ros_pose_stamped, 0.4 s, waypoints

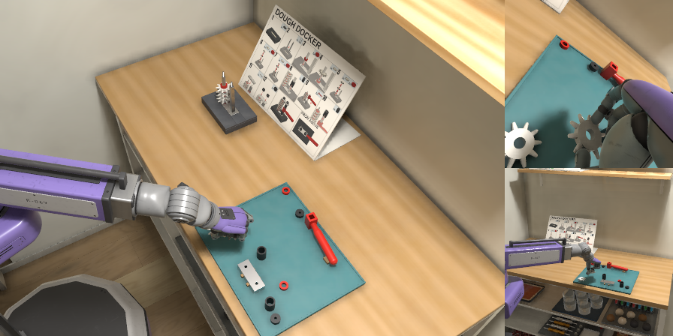R 476 -427 63, 0 -1 -100, 90 -44 0, 15, tips 17 22 105, 17 71 105, 7 34 78, -8 29 71, -17 31 64. Base. Camera 29 -940 1172, 45 44 -78, 70 -71 0
pose: {position: {x: 0.4760, y: -0.4265, z: 0.0627}, orientation: {x: 0.849, y: 0.529, z: -0.003, w: 0.003}}
gripper: {position: 0.0153}
thumb: {thumb_x: 0.0169, thumb_y: 0.0221, thumb_z: 0.1053}
index: {index_x: 0.0174, index_y: 0.0709, index_z: 0.1055}
middle: {middle_x: 0.0066, middle_y: 0.0340, middle_z: 0.0785}
ring: {ring_x: -0.0082, ring_y: 0.0294, ring_z: 0.0713}
little: {little_x: -0.0174, little_y: 0.0308, little_z: 0.0638}
base: {forward: 0.0000, left: 0.0000, turn_left: 0.000}

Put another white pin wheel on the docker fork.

pose: {position: {x: 0.5759, y: -0.3048, z: 0.0914}, orientation: {x: 0.826, y: 0.564, z: -0.004, w: 0.012}}
gripper: {position: 0.0005}
thumb: {thumb_x: 0.0169, thumb_y: 0.0250, thumb_z: 0.1042}
index: {index_x: 0.0174, index_y: 0.0673, index_z: 0.1046}
middle: {middle_x: 0.0066, middle_y: 0.0341, middle_z: 0.0785}
ring: {ring_x: -0.0084, ring_y: 0.0293, ring_z: 0.0696}
little: {little_x: -0.0170, little_y: 0.0309, little_z: 0.0651}
